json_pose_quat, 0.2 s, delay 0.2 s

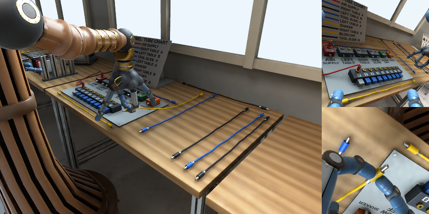R 264 -315 82, 0 0 -100, 19 98 0, 6, tips 0 -12 163, 129 0 171, 0 14 163, -122 0 174. L 121 296 245, 84 -55 2, -19 -26 95, 195, tips 0 110 179, 110 0 179, 0 -109 179, -109 0 179. Camera -220 -1006 505, 63 64 -44, 72 -70 0
{"right": {"position": [0.264, -0.315, 0.082], "rotation": [0.001, 0.095, 0.995, 0.000], "gripper": 0.006, "thumb": [0.000, -0.012, 0.163], "index": [0.129, 0.000, 0.171], "middle": [0.000, 0.014, 0.163], "ring": [-0.122, 0.000, 0.174]}, "left": {"position": [0.121, 0.296, 0.245], "rotation": [0.562, 0.664, 0.228, 0.438], "gripper": 0.195, "thumb": [0.000, 0.110, 0.179], "index": [0.110, 0.000, 0.179], "middle": [0.000, -0.109, 0.179], "ring": [-0.109, 0.000, 0.179]}}

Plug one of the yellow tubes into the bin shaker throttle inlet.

{"right": {"gripper": 0.000, "thumb": [0.000, 0.000, 0.153], "index": [0.130, 0.000, 0.170], "middle": [0.000, -0.005, 0.147], "ring": [-0.117, 0.000, 0.176]}, "left": {"rotation": [0.563, 0.663, 0.228, 0.437], "middle": [0.000, -0.110, 0.179], "ring": [-0.110, 0.000, 0.179]}}
